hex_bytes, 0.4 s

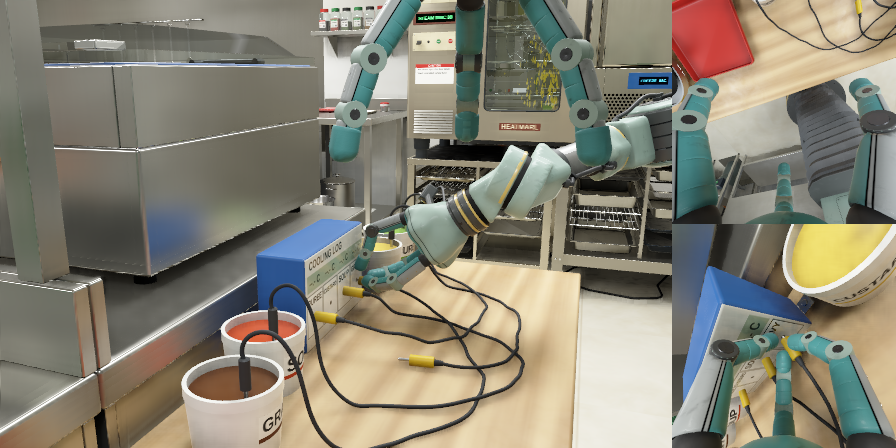R 45 275 826, -77 58 25, 55 81 -18, 12, tips 0 -16 146, 12 6 144, -11 6 145. L 83 40 400, 0 100 0, 22 0 98, 142, tips 0 82 147, 71 -41 147, -71 -41 147. Camera 328, 0 24 97, 100 1 0

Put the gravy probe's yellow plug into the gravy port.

7EC89275282287984FE0F8007FD80882681C8127DF813808800801800800800801000800800800800800800800800800
